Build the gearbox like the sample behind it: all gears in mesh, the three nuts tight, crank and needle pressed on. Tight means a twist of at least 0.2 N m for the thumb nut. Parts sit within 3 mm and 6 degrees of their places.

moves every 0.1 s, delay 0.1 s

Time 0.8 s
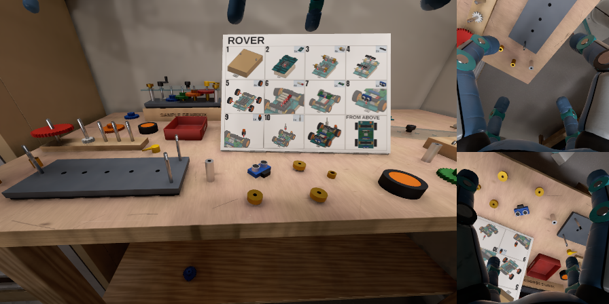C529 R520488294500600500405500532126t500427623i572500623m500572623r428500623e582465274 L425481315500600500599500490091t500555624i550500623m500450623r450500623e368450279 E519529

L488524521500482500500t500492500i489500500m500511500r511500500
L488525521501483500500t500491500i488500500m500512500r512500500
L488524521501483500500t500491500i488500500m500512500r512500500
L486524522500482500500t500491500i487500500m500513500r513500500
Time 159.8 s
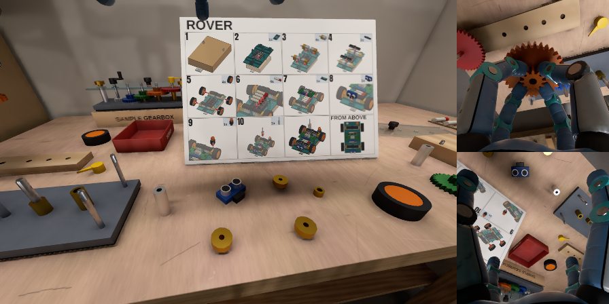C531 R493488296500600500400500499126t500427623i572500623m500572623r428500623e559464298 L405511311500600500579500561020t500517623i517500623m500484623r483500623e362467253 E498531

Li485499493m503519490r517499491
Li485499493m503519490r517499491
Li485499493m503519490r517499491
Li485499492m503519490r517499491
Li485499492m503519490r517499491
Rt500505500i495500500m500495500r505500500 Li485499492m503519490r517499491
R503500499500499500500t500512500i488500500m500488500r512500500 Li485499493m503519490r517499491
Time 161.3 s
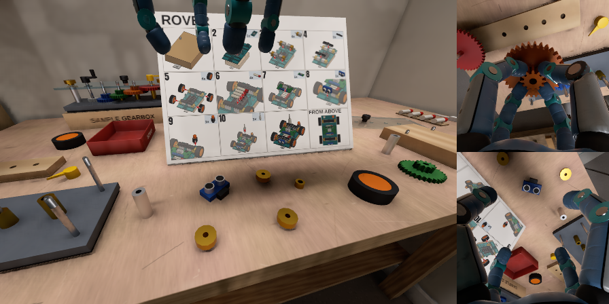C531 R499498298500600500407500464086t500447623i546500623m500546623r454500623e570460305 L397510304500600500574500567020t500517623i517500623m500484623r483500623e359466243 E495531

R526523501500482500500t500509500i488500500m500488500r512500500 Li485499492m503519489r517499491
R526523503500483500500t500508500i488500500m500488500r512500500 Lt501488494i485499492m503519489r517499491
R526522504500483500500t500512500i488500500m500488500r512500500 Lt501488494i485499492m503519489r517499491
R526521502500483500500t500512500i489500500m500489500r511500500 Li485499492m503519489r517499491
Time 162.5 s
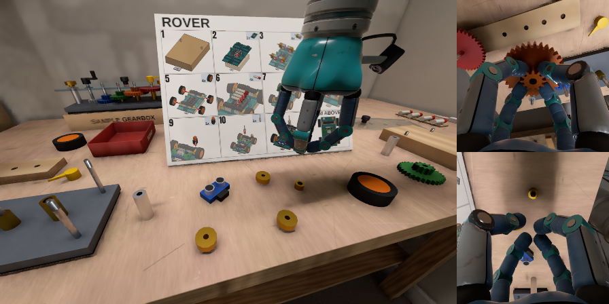C531 R527530302500600500448500415015t500482620i510500618m500510618r490500618e600479299 L396511303500600500574500568020t500517623i517500623m500484623r483500623e359467242 E495531

R507515501i512500505m500512505r488500505 Lt501488494i485499492m504519489r517499491
R505513501 Lt501489494i485499492m504519489r517499491
R504510501 Lt501489494i485499492m504519489r517499491
R502506500 Lt501489494i485499492m504519489r517499491
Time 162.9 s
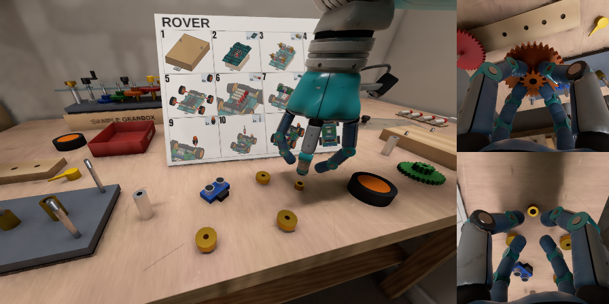C531 R530537303500600500449500414029t500478623i521500623m500521623r479500623e603482297 L396511303500600500574500568020t500517623i517500623m500484623r483500623e359467242 E495531

R501503500 Li485499492m504519489r517499491
Lt501489495i485499493m504519489r517499491
Lt501489495i485499493m504519489r517499491
R500498499 Lt501489495i485499493m504519489r517499491
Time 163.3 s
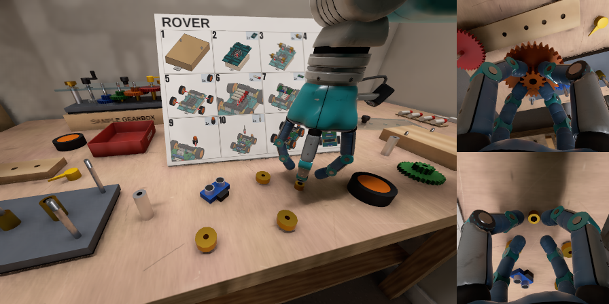C531 R531539303500600500449500414030t500478623i521500623m500521623r479500623e603484297 L396511303500600500574500568019t500517623i517500622m500484623r483500623e359467242 E495531

Lt501489494i485499492m504519489r516499491
Lt501489494i484499492m504519489r516499491
Lt501489494i484499492m504519489r516499491
R500497499 Li484499492m504519489r516499491
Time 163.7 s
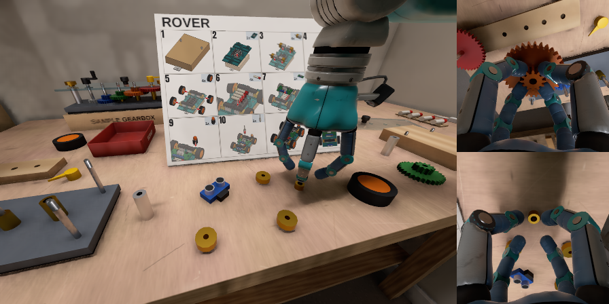C531 R531539303500600500448500414030t500478623i521500623m500521623r479500623e603484297 L396511303500600500574500568019t500517623i517500623m500484623r484500623e359467242 E495531

Lt501489495i484499493m504519490r516499492
R500497499 Lt501489495i484499492m504519489r516499492
Lt501489495i484499492m504519489r516499492
Lt501489495i484499492m504519489r516499492
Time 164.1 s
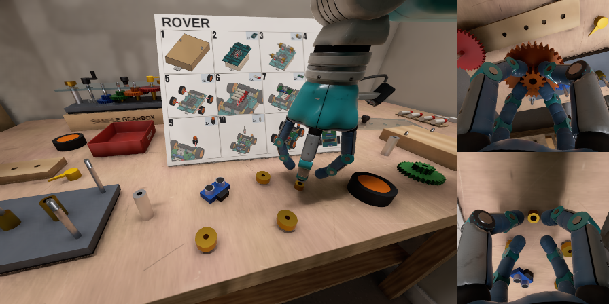C531 R531539303500600500448500414030t500478623i521500623m500521623r479500623e603484297 L396511303500600500574500568020t500517623i517500623m500484623r483500623e359467242 E495531

Lt501489495i484499492m504519489r516499492
R501499499 Lt501489495i484499492m504519489r516499492
R501500499 Lt501489495i484499492m504519489r516499492
R500502498 Lt501489494i484499492m504519489r516499492
R500503498 Lt501489494i484499492m504519489r516499492
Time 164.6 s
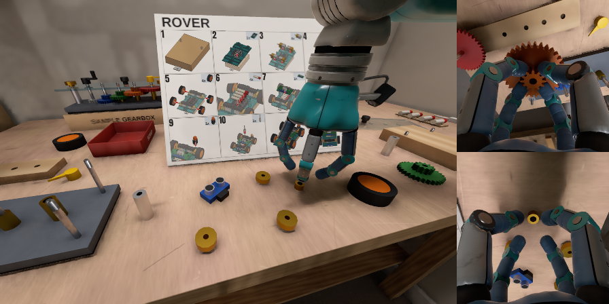C531 R531539303500600500448500414030t500478623i521500623m500521623r479500623e603484297 L396511303500600500574500568020t500517623i517500623m500484623r483500623e359467242 E495531

R500505498 Lt501489494i484499492m504519489r516499492
R500505499 Lt501489495i484499492m504519489r516499492
R500505499 Lt501489495i484499492m504519489r516499492
R500505499 Lt501489495i484499492m504519489r516499492
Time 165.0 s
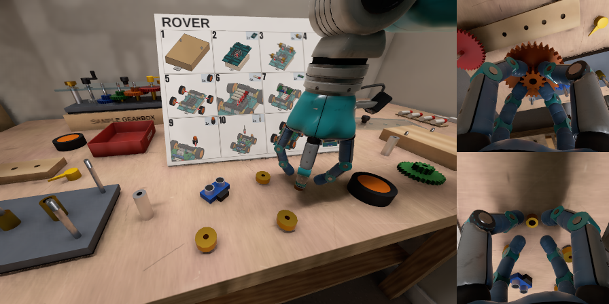C531 R531542302500600500448500414030t500478623i521500623m500521623r479500623e603485297 L396511303500600500574500568020t500517623i517500623m500484623r483500623e359467242 E495531

R500505499 Lt501489495i484499492m505519489r516499492
R500505499 Lt501489495i484499492m505519489r516499492
R500503499 Lt501489495i484499492m505519489r516499492
R500502499 Lt501489494i484499492m505519489r516499492
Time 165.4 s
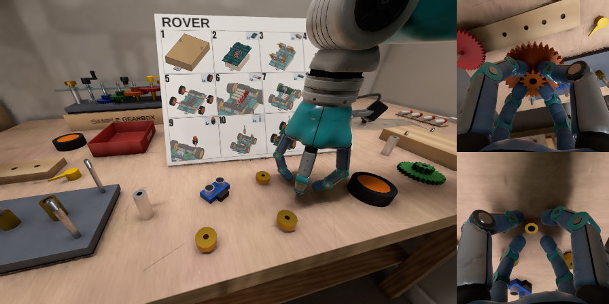C531 R531545302500600500449500414030t500478623i521500623m500521623r479500623e603487296 L396511303500600500574500568020t500517623i517500623m500484623r483500623e359467242 E495531

R500501499 Lt501489494i484499492m505519489r516499492
R500500499 Lt501489495i484499492m505519489r516499492
Lt501489495i484499492m505519489r516499492
Lt501489495i484499492m505519489r515499492
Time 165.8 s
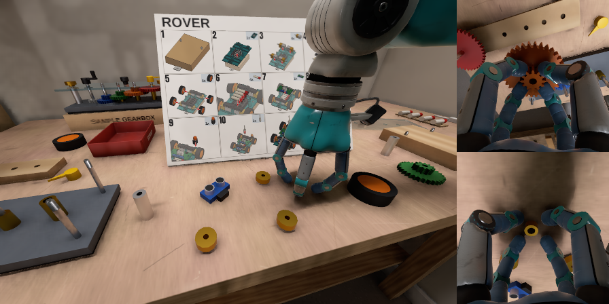C531 R531546302500600500449500414030t500478623i521500623m500521623r479500623e603488296 L396511303500600500574500568020t500517623i517500623m500484623r483500623e359467242 E495531

Lt501489495i484499492m505519489r515499492
Lt501489494i484499491m505519489r515499492
Lt501489494i484499491m505519489r515499492
R500499500 Lt501489494i484499492m505519489r515499492
Lt501489495i484499492m505520489r515499492
R500500500 Lt501489495i484499492m505520489r515499492
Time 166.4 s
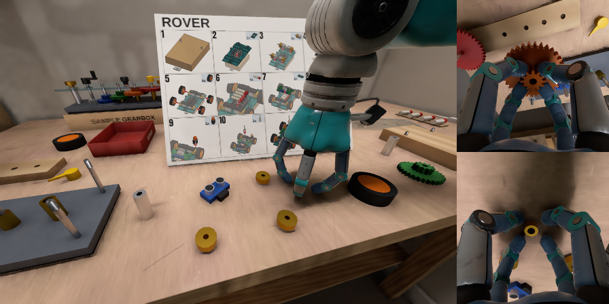C531 R531546302500600500448500414030t500478623i521500623m500521623r479500623e603488296 L396511303500600500574500568019t500517623i516500623m500484623r483500623e359467242 E495531

R499500499 Lt501489495i484499492m505520489r515499492
R499500499 Lt501489494i484499492m505519489r515499492
Lt501489494i484499492m505520489r515499492
R500499499 Lt501489494i484499492m505520489r515499492
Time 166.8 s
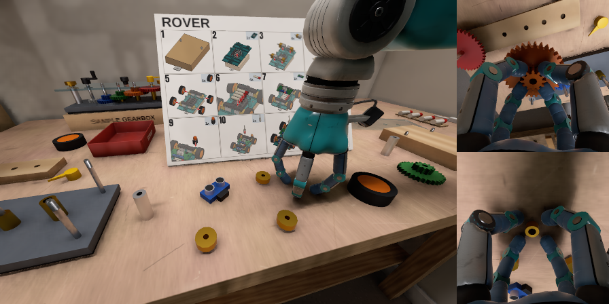C531 R531547302500600500448500414030t500478623i521500623m500521623r479500623e603488296 L396511303500600500574500568019t500517623i516500623m500484623r483500623e359467242 E495531

Lt501489495i484499492m505520489r515499492
Lt501489495i484499492m505519489r515499492
Lt501489495i484499492m505519489r515499492
Ri499500500m500499500r501500500 Lt501489495i484499492m505520489r515499493
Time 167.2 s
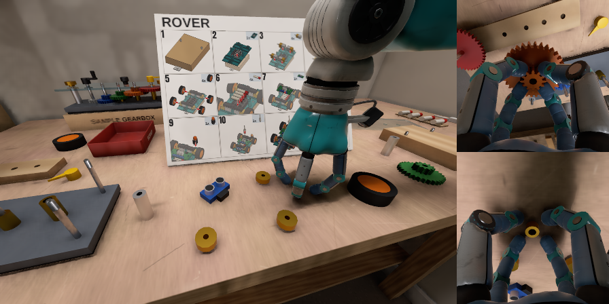C531 R531547302500600500448500414030t500478623i521500623m500521623r479500623e603488296 L396511303500600500574500568019t500517623i516500623m500484623r483500623e359467242 E495531

Rt500504500i495500500m500495500r505500500 Lt501489495i484499492m505520489r515499493
Lt501489495i484499492m505520489r515499493
Rt500504500i495500500m500495500r505500500 Lt501489494i484499492m505520489r515499492
Rt500504500i494500500m500494500r505500500 Lt501489494i484499492m505520489r515499492
Rt500504500i494500500m500495500r505500500 Lt501489494i484499492m505520489r515499492
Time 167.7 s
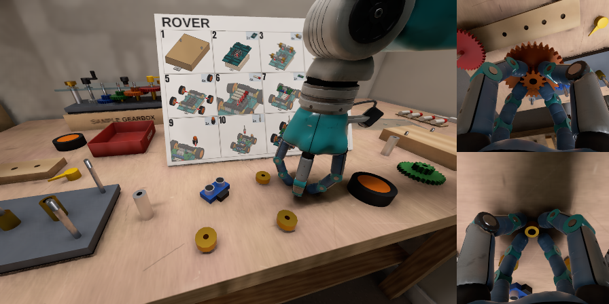C531 R531547302500600500448500414020t500482623i516500623m500516623r484500623e603488296 L396511303500600500574500568019t500517623i516500623m500484623r483500623e359467242 E495531

Rt500504500i494500500m500494500r506500500 Lt501489495i484499492m505519489r515499493
Rt500504501i494500500m500494500r506500500 Lt501489495i484499492m505519489r515499493
Rt500505500i499500499m500494499r501500499 Lt501489495i484499492m505520489r515499493
Rt500502498i494500497m500495497r505500497 Lt501489495i484499492m505520489r515499492
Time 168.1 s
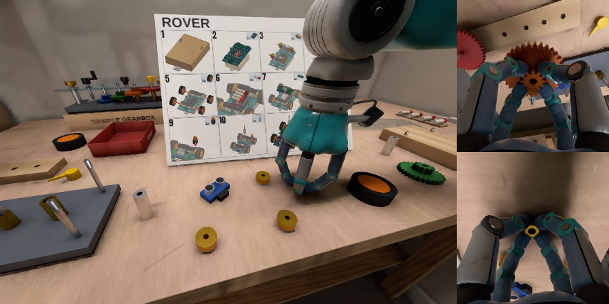C531 R531547302500600500449500414012t500486624i512500625m500512624r487500625e603488296 L396511303500600500574500568020t500517623i516500623m500484623r483500623e359467242 E495531

Rt500505496i489500494m500491494r511500494 Lt501489494i484499492m505520488r515499492
Rt500508495i485500492m500486492r515500492 Lt501489494i484499492m505520488r515499492
Rt500509495 Lt501489494i484499492m505520489r515499492
Rm500488493 Lt501489494i484499492m505519489r515499492
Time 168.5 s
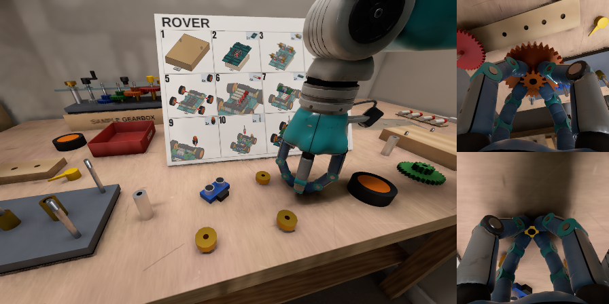C531 R531547302500600500448500414009t500487623i511500623m500510623r488500623e603488296 L396511303500600500574500568019t500517623i516500623m500484623r483500623e359467242 E495531

Rt500508496 Lt501489495i484499492m505519489r515499492
R500498500 Lt501489495i484499492m505519489r515499492
R500497500 Lt501489495i484499492m505519489r515499493
R499496500 Lt501489495i484499492m505519489r515499493
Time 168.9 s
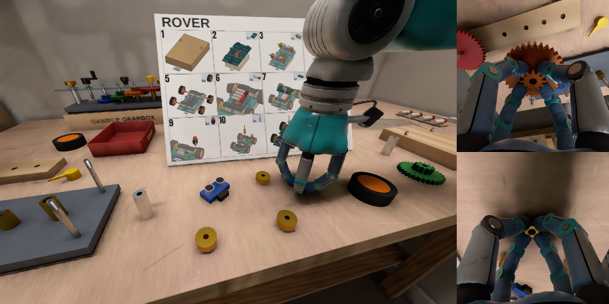C531 R531547302500600500448500414009t500487622i511500623m500510623r488500623e603488296 L396511303500600500574500568019t500517623i516500623m500484623r483500623e359467242 E495531

R499495499 Lt501489495i484499492m505519489r515499493
R500493499 Lt501489494i484499492m505520489r515499492
R500490499 Lt501489494i484499492m505520489r515499492
R500488500 Lt501489494i484499492m505519489r515499492
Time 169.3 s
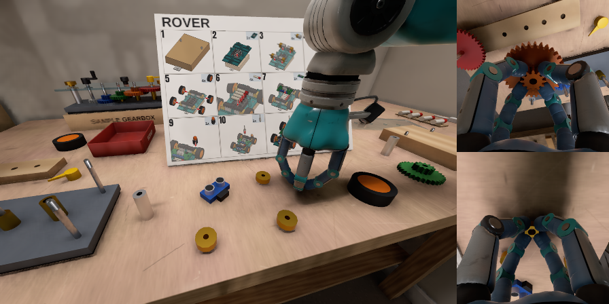C531 R530545302500600500448500414009t500487622i511500623m500510623r488500623e602487297 L396511303500600500574500568019t500517623i516500623m500484623r483500623e359467242 E495531

R500484500 Lt501489494i484499492m505519489r515499492
R500480499 Lt501489495i484499492m505519489r515499492
R498477498500501500500 Lt501489495i484499492m505519489r515499493
R495475497500503500500 Lt501489495i484499492m505519489r515499493
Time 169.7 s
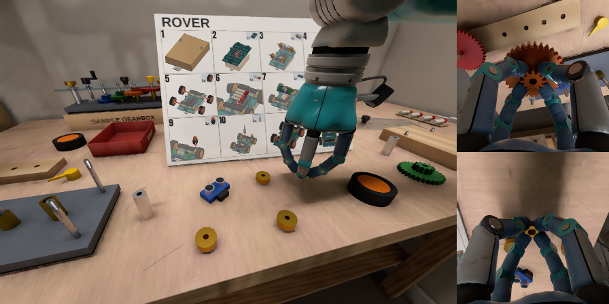C531 R530538302500600500448500414009t500487622i511500623m500510623r488500623e603484297 L396511303500600500574500568019t500517623i516500623m500484623r483500623e359467242 E495531

R491476496500505500500 Lt501489495i484499492m505519489r515499493
R487477495500507500500 Lt501489494i484499492m505520488r515499492
R483477494500509500500 Lt501489494i484499492m505520488r515499492
R480477492500511500500 Lt501489494i484499492m505519489r515499492
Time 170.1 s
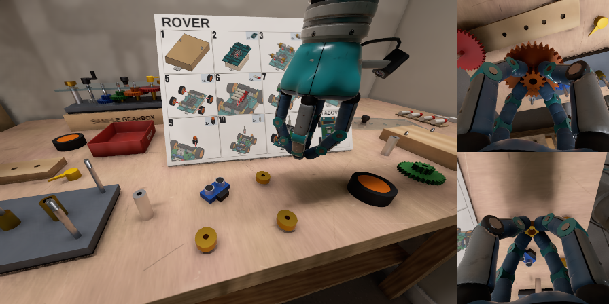C531 R526529301500600500441500419009t500487622i511500623m500510623r488500623e599479299 L396511303500600500574500568019t500517623i516500623m500484623r483500623e359467242 E495531

R478478491500512500500 Lt501489494i484499492m505519489r515499492
R478480491500512500500 Lt501489495i484499492m505519489r515499492
R480482492500510500500 Lt501489495i484499492m505519489r515499492
R483485494500509500500 Lt501489495i484499492m505519489r515499492
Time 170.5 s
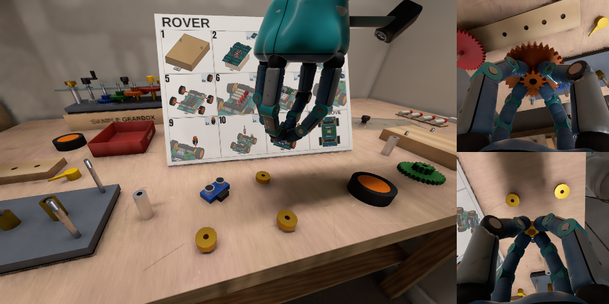C531 R516520297500600500428500431009t500487622i511500623m500510623r488500623e589475303 L396511303500600500574500568019t500517623i516500623m500484623r483500623e359467242 E495531

R488489495500506500500 Lt501489494i484499492m505519489r515499492
R493492497500504500500 Lt501489494i484499492m505519489r515499492
R497495498 Lt501489494i484499492m505519489r515499492
Lt501489495i484499492m505519489r515499492
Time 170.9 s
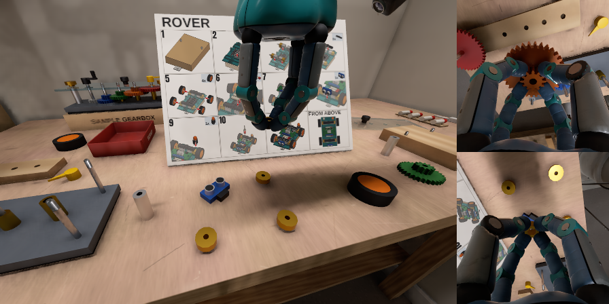C531 R512516296500600500422500437009t500487622i511500623m500510623r488500623e583472304 L396511303500600500574500568019t500517622i516500623m500484623r483500622e359467242 E495531

Lt501489495i484499492m505519489r515499492
Lt501489495i484499492m505519489r515499492
R501498499 L501498499t501489494i484499492m505519489r515499492
Lt501489494i484499492m505519489r515499492 B500501504
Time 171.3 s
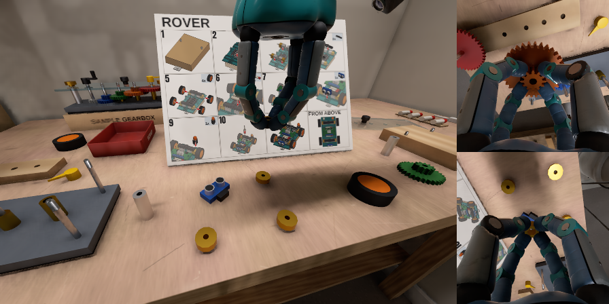C531 R512516296500600500422500437009t500487622i511500623m500510623r488500623e583472304 L396511303500600500574500568019t500517623i516500623m500484623r483500622e359467242 E495531

Lt501489494i484499492m505519489r515499492 B500501515
Lt501489495i484499492m505519489r515499492 B500501531
Lt501489495i484499492m505519489r515499492 B500502546
R499499499i486499492m500488494r514499493 L499499498t501489495i484499492m505519489r515499492 B500503556
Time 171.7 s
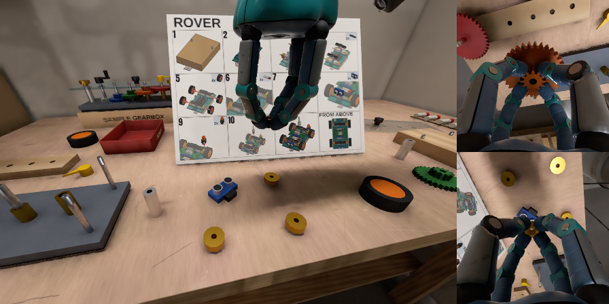C531 R511516295500600500424500435009t500487622i511500623m500510623r488500623e584472304 L396511300499600500572500569019t500517623i516500623m500484623r483500622e360467240 E495531

Lt501489494i484499492m505519489r515499492 B500505564
Lt501489494i484499492m505519489r515499492 B500507569
L499498499t501489494i484499492m505519489r515499492 B500509570
Lt501489495i484499492m505519489r515499492 B499512566
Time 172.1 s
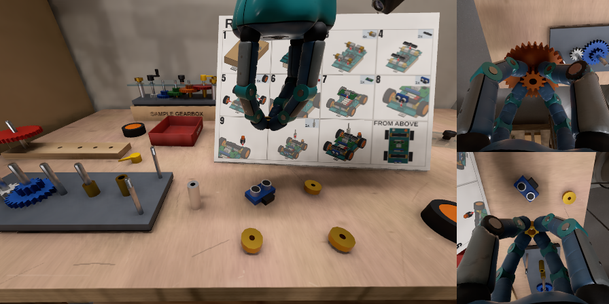C531 R509517295500600500424500435009t500487622i511500623m500510623r488500623e583473303 L394512299500600500572500569019t500517622i516500623m500484623r483500622e358467241 E495531

Ri486499492r514499492 Lt501489495i484499492m505519489r515499492 B500515560
Lt501489495i484499492m505519489r515499492 B500517553
Lt501489494i484499492m505519489r515499492 B500519541
Ri486499493r514499493 L501498500t501489494i484499492m505519489r515499492 B501521530
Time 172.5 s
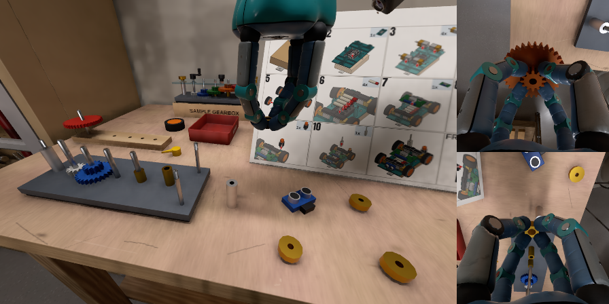C532 R510515294500600500423500436009t500487622i511500623m500510623r489500623e582471303 L394510299500600500573500569019t500517623i516500623m500484623r483500622e358465239 E495531

Ri486499493r514499493 Lt501489494i484499492m505519489r515499492 B502522517
Ri486499492r514499493 L501498500t501489495i484499492m505519489r515499492
Ri486499492r514499492 Lt501489495i484499492m505519489r515499492
Ri486499492r514499492 Lt501489495i484499492m505519489r515499492
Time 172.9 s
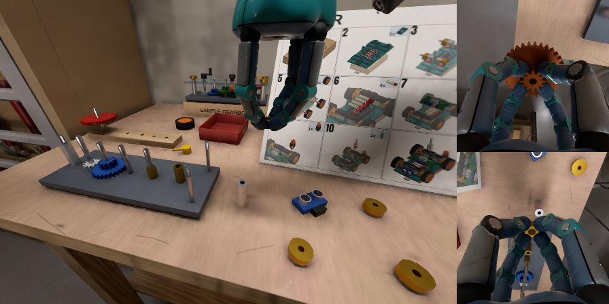C531 R511516296500600500422500437009t500487622i511500623m500510623r488500623e582472305 L396511304500600500574500568019t500517623i516500623m500484623r483500622e358467242 E495531

Ri486499492r514499492 L500499499t501489494i484499492m505519489r515499492
Ri486499492r514499492 Lt501489494i484499492m505519489r515499492
Ri486499492r514499492 Lt501489494i484499492m505519489r515499492
Ri486499492r514499492 Lt501489495i484499492m505519489r515499492
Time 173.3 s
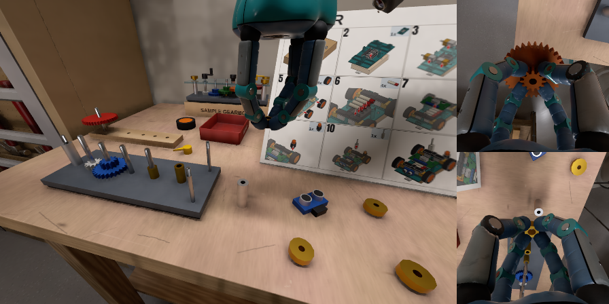C531 R511516296500600500422500437009t500487622i511500623m500510623r489500623e582472305 L396511304500600500574500567019t500517622i516500623m500484623r483500622e358467243 E495531

Ri486499492r514499492 Lt501489495i484499492m505519489r515499492
Ri486498492r514498492 Lt501489495i484499492m505519489r515499492
Ri486498492r514498492 Lt501489494i484499492m505519489r515499492 B500500500
Ri486498492m500488493r514498493 Lt501489494i484499492m505519489r515499492 B500500494
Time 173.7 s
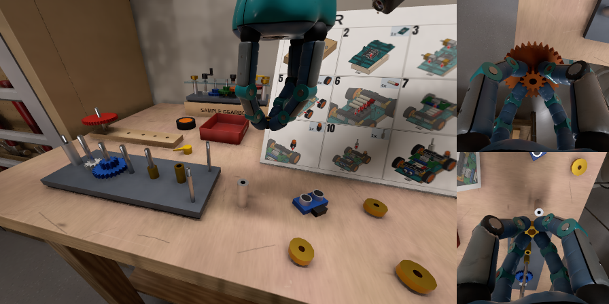C531 R511516296500600500422500437009t500487622i511500623m500510623r489500623e582472305 L396511304500600500574500567019t500517623i516500623m500484623r483500622e358467243 E495531

Ri486498492r514498493 Lt501489494i484499492m505519489r515499492 B503500480
R501499500i486498492r514498492 L501499500t501489494i484499492m505519489r515499492 B504500463
Ri486498492r514498492 L502500503t501489495i484499492m505519489r515499492 B503500451
R501499500i486498492r514498492 Lt501489495i484499492m505519489r515499492 B502499441
